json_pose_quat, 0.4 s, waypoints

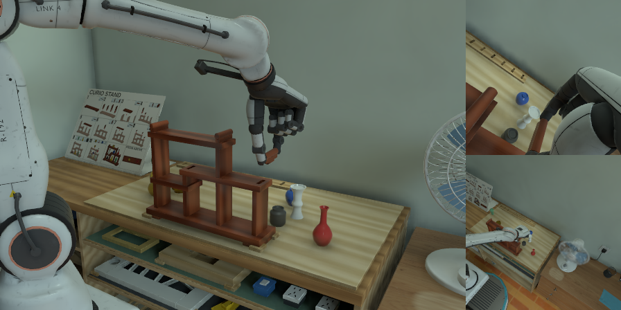R 528 -192 221, 8 0 -100, 100 -1 8, 33, tips 21 28 177, 21 103 178, 9 64 89, -15 61 79, -31 60 72. Base. Camera -297 -606 475, 82 51 -28, 53 -85 0
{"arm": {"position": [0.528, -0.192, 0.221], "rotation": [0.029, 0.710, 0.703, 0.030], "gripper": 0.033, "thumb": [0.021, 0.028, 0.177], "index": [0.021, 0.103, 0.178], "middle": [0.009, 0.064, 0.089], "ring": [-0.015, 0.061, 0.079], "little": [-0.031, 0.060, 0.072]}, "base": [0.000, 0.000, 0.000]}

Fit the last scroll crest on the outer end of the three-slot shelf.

{"arm": {"position": [0.486, -0.193, 0.202], "rotation": [0.022, 0.710, 0.704, 0.024], "gripper": 0.018, "thumb": [0.024, 0.062, 0.168], "index": [0.026, 0.069, 0.169]}}
